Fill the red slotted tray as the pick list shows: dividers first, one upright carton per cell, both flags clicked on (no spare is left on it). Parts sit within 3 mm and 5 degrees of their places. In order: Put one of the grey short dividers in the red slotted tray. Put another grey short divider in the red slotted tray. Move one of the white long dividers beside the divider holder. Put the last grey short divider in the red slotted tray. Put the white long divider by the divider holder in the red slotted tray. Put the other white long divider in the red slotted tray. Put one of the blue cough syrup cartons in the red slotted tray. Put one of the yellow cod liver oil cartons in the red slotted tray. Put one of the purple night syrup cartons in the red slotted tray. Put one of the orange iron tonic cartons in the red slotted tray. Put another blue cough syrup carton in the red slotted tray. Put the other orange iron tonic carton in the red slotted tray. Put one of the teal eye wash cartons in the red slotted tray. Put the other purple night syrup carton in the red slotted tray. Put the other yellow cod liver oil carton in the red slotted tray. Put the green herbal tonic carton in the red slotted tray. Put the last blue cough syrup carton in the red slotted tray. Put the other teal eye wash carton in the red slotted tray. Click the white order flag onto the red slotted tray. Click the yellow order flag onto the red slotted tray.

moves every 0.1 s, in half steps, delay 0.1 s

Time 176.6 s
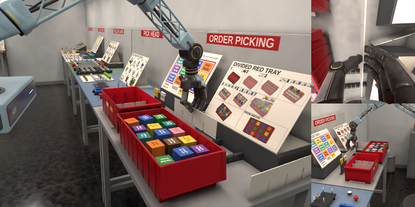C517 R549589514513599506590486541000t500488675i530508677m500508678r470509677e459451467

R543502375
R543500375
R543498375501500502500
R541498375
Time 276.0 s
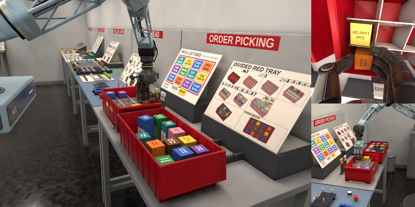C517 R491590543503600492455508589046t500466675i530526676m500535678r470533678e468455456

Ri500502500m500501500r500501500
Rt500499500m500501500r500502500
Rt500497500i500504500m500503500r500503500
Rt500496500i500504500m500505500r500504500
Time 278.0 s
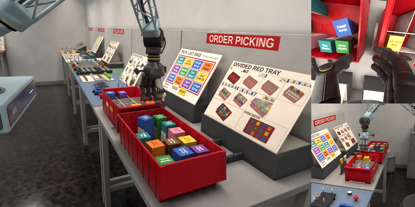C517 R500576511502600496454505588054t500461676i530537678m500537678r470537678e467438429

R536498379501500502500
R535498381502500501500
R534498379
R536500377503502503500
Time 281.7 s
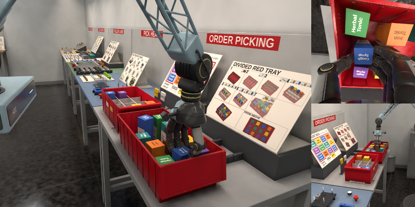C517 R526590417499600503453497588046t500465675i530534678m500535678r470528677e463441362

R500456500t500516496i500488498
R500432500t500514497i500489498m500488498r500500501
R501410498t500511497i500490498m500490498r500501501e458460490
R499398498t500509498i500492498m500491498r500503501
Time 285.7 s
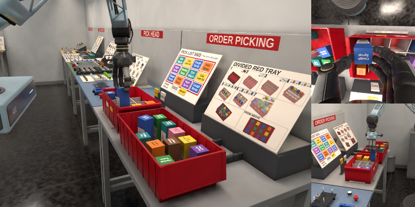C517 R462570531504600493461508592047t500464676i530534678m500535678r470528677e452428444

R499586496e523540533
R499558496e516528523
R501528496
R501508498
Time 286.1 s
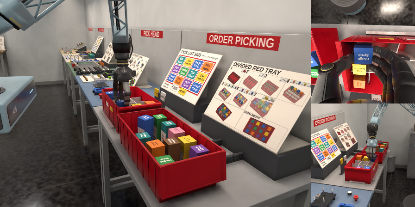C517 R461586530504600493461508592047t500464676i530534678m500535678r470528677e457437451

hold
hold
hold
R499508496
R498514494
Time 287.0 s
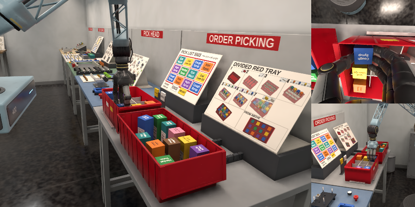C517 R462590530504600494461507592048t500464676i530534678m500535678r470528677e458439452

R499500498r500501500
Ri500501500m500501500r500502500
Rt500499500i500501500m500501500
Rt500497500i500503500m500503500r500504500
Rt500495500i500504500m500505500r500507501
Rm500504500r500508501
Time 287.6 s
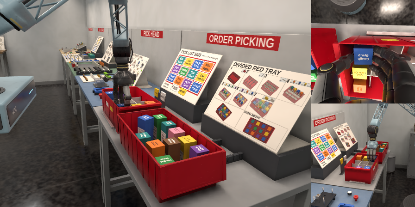C517 R462590529504600494461507592053t500461676i530537679m500538678r470531677e458439452

Rt500498500m500501500
R500498500
R500490500r500502500
R500478500
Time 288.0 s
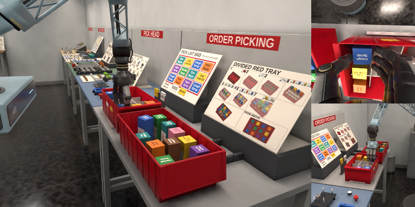C517 R462590529504600494461507592058t500459676i530539679m500540678r470538678e458439452

R498470501
R499464498
R505452486500498500500
R512440468
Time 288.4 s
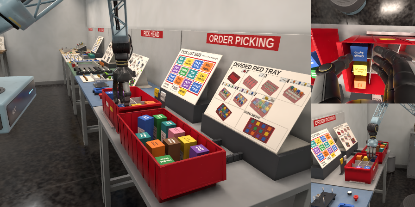C517 R462585529504600494461507592058t500459676i530539679m500540678r470539678e456436450

R529452430501498502500
R544472401e503466408
R551492381503498503500
R550498375
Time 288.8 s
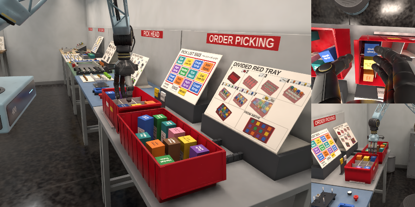C517 R468575514504600495459506591058t500459676i530539679m500540678r470539678e455426432

R548498376503498503500
R551500375
R552502376502498501500e500486405
R549502379502498501500
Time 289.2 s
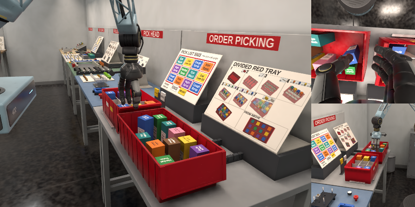C517 R477575493502600497458504591058t500459676i530539679m500540678r470539678e454422418

R547500380502498501500
R548500378501498502500
R549500379501498502500
R547502382503498503500e492504407
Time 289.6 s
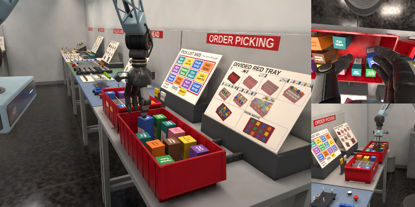C517 R488575465501600499456501590058t500459676i530539679m500540678r470539678e452420395

R547502382503498503500e491508405
R548504378502498501500e488510408
R547510382502498501500e490514416
R542516392e495520425
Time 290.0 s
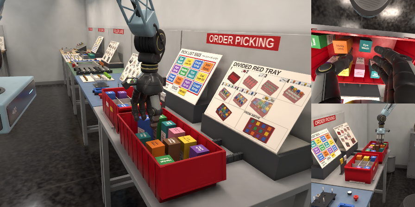C517 R497576441500600502455498589058t500459676i530539679m500540678r470539678e450422376

R531526421500498500500
R518532458500498500500
R507522488
R503510497
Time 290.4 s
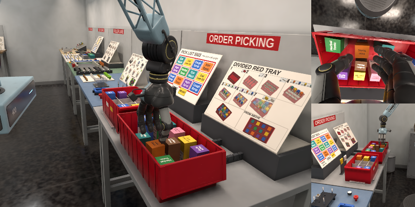C517 R502580428499600503454497589058t500459676i530539679m500540678r470539678e451426368

hold
hold
hold
hold
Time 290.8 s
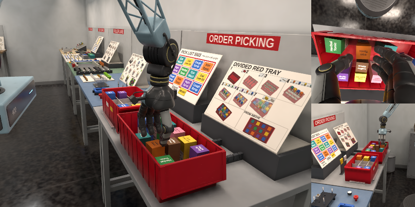C517 R503582427499600503454497589058t500459676i530539679m500540678r470539678e451426368

R500512500
R501524502
R501534502
R502532501
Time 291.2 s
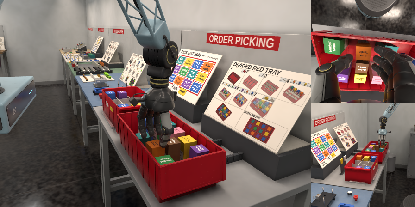C517 R503585428499600503454497589058t500459676i530539679m500540678r470539678e454428369

R500526500
R500520500
R498512501
hold
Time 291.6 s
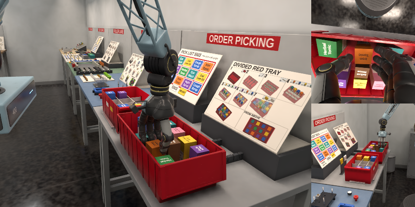C517 R503590428499600502454497589058t500459676i530539679m500540678r470539678e457431370

R500500500
Rt500502500i500497500m500498500r500498500
Rt500505500i500494500m500495500r500495500
Rm500495500
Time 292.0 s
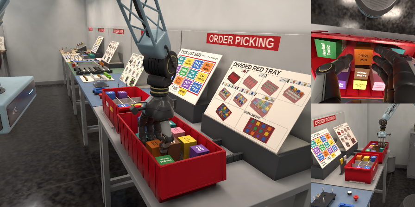C517 R503590428499600502454497589055t500460676i530537679m500538678r470537678e457431371

Rt500505500i500494500m500495500r500495500
Rt500505500m500495500r500495500
Rt500506498i500496498m500497499r500498499
Rt500515496i500492498m500493498r500494499
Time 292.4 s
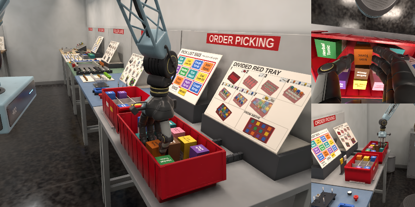C517 R503590428499600502454497589047t500463676i530533679m500534678r470532678e457431371

Rt500521493i500489497m500490497r500492498
R500496500t500519494
R500484500t500518495i500487497m500487497
R500466500t500515496r500499500
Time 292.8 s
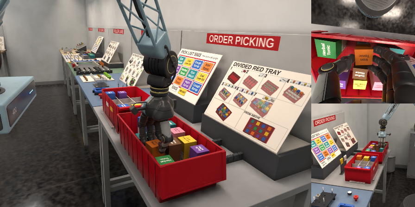C517 R503590428499600503454497589044t500467675i530533678m500535678r470526676e457431371

R500442500t500513497i500488498m500488498
R500420500t500512497i500489498m500489498
R500402500t500511497i500490498m500490498r500501500e442456482
R499396498t500510498e437456482
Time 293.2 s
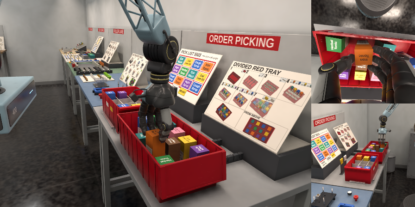C517 R503575428499600502454498589045t500467675i530533678m500534678r470525676e447422368

R501396498t500509498i500491498m500491498
R501404498r500501500
R500426500i500492498
R501452502t500509498m500492498
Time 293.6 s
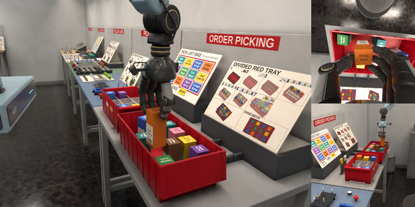C517 R503556427500600502454498589045t500466675i530533678m500534678r470526676e435414367

R502478501
hold
hold
R493484512
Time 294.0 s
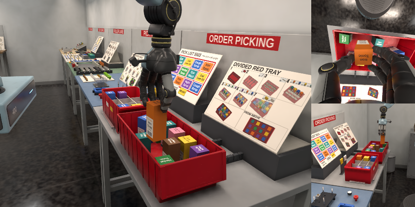C517 R503553428499600502454497589045t500466676i530533678m500534678r470527676e433413367

R485470531
R470468568500502500500
R459482596e502488547
R451494612e512492555
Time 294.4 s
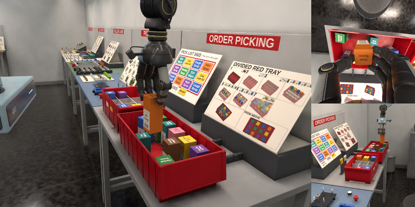C517 R498548439499600503455497589045t500466676i530533678m500534678r470527676e431410374

R448498615e515496556
R446498618501502502500
R449500619
R449498619502502499500
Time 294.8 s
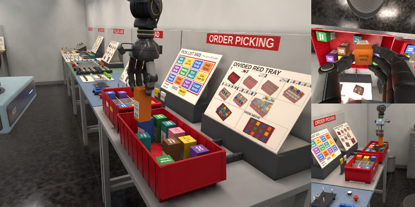C517 R489548460499600502455498589045t500466676i530533678m500534678r470527676e434410383

R448498617502502499500
R446496618
R451498619502502501500e528512565
R450500617e528514565
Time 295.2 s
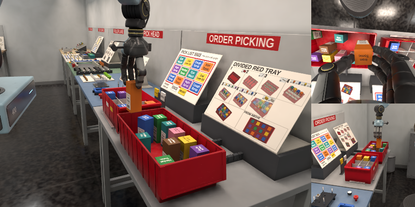C517 R479548484499600502456498590045t500466676i530533678m500534678r470527676e437410397

R452500614502502501500e525516570
R450500617502502499500e520518575
R451498619502502499500e519520578
R451498619e520524582
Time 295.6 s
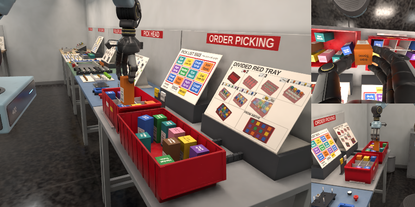C517 R469548507499600503458497591045t500466676i530533678m500534678r470527676e443413412

R453496620502502499500e516526585
R451500621
R449502621502502499500
R449500619
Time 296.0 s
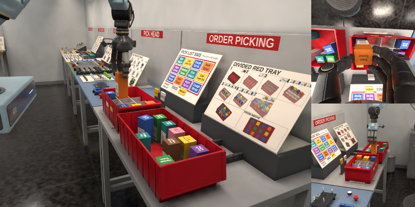C517 R459548531498600503459497591045t500466676i530533678m500534678r470527676e446418429

R447498620502502499500
R448506617e501542591
R451520612
R463550593502502501500
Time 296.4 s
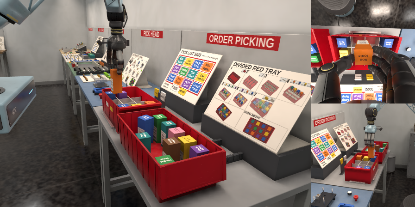C517 R448550558498600503460497592045t500466676i530533678m500534678r470527676e447429453

R473576569
R485596535
R492604510
R498608494e519544532
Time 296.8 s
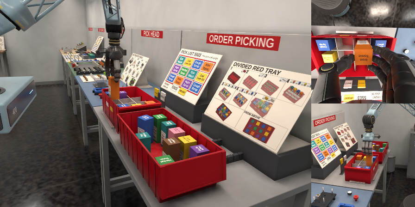C517 R444568568498600503461496592045t500466676i530533678m500534678r470527676e449439466

R498604492e518546530
R500586494e515538525
R501560496e509528518
R499526498e505512509
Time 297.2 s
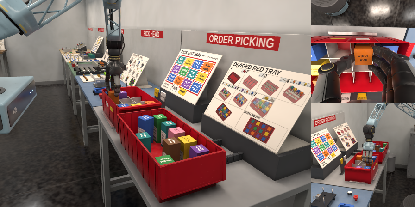C517 R443586567498600503461496592045t500466676i530533678m500534678r470527676e452447472

Re502504501
R502498499
hold
hold
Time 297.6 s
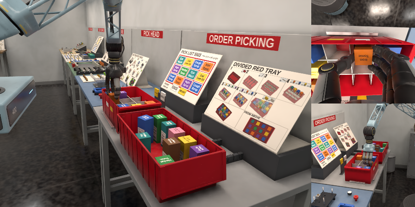C517 R443587567498600504461496592045t500466676i530533678m500534678r470527676e452448472

hold
R499508498500502500500
R499518496
R499520496500502500500
R499516498t500507499i500494499m500494499
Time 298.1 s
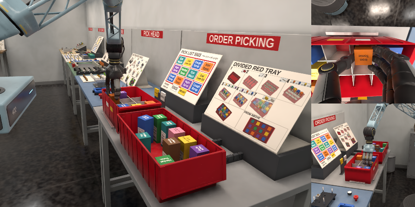C517 R443589567498600504462496592045t500466676i530533678m500534678r470527676e452449473

Rt500502500i500498500m500498500
Rt500499500i500501500m500501500
R502504499r500501500
Rt500499500i500501500m500501500r500502500
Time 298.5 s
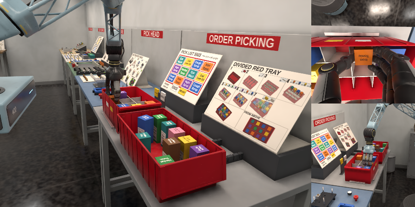C517 R443590567498600504462496592047t500465676i530533679m500535678r470527676e452450473

Rt500499500i500501500
Rt500497500i500503500m500503500r500504500
Rt500495500i500505500m500505500r500504500
Rt500496500i500503500
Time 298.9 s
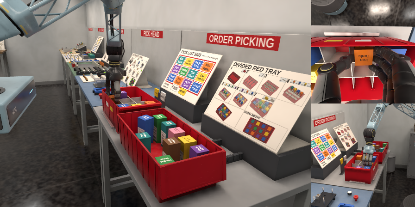C517 R444591567498600504462496592051t500463676i530536679m500537678r470530676e453450474

Rm500501500r500505501
R500496500m500499500r500506501
R498484501m500498500
R498468501
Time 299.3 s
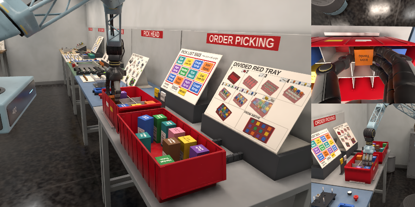C517 R444591567498600504462496592056t500460676i530538679m500540678r470535677e453450474

R499450498r500502501
R501440489
R515446457e501458450
R528456420e510450427
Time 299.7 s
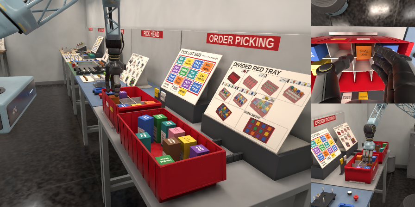C517 R444581566498600504462495592056t500460676i530538679m500539678r470538678e451445470

R542474394e515452415
R548488386e515458415
R546500384498500501500e515464415
R545500380t500499500e510464414
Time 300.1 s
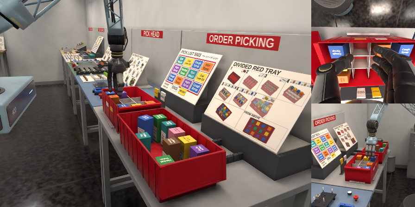C517 R452576545499600505462495592056t500460676i530538679m500539678r470538678e453435454

R546500378r500501500e508466415
R550500377e506470414
R551500381e504474414
R551500381e502476415
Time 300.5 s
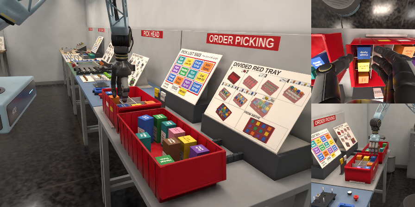C517 R461576521499600504462495592056t500459676i530538679m500539678r470539678e454428437

R551500379498500499500e500478415
R553500378
R553500378
R550498377
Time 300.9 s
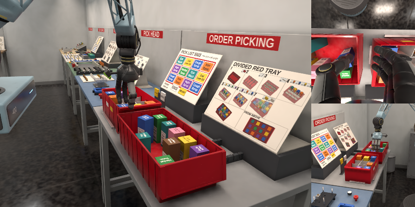C517 R472576496499600504462496592056t500459676i530538679m500539678r470539678e454423419

R549498379
R547498382e490490416
R548500384e491496418
R550504383e492498422
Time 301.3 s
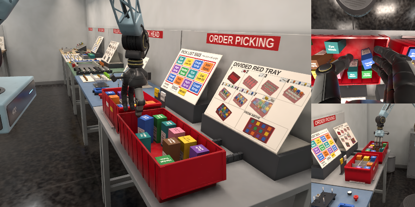C517 R483576470499600504462496592056t500459676i530538679m500539678r470539678e452420397

R546516386e496506431
R539528399e505512443
R527538431e514518467
R515538463498500499500e518518491
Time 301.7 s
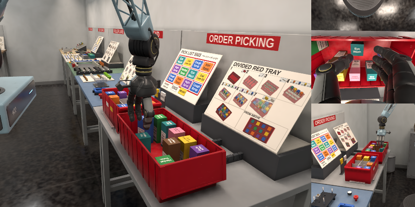C517 R490581450499600504462496592056t500459676i530538679m500539678r470539678e452422385

R505526488
hold
hold
hold
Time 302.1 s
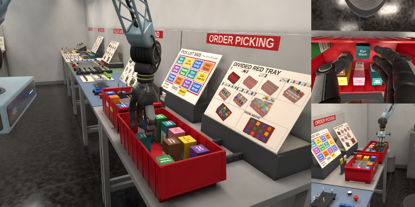C517 R491584448499600503462497592056t500459676i530538679m500539678r470539678e454424386

hold
R500514500500502500500
R502526501
R503534503
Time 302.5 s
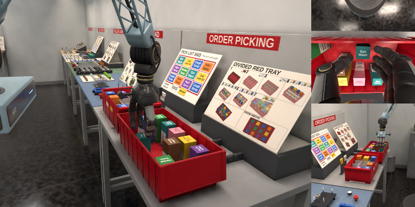C517 R491586448499600503463497593056t500459676i530538679m500539678r470539678e454424386

R503532503
R498526501
R498522499
hold
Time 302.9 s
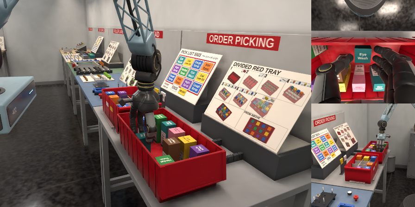C517 R492592448499600503463497593056t500459676i530538679m500539678r470539678e459428389

R500504500
hold
Rt500502500i500497500m500498500r500498500
Rt500505500i500494500m500495500r500495500
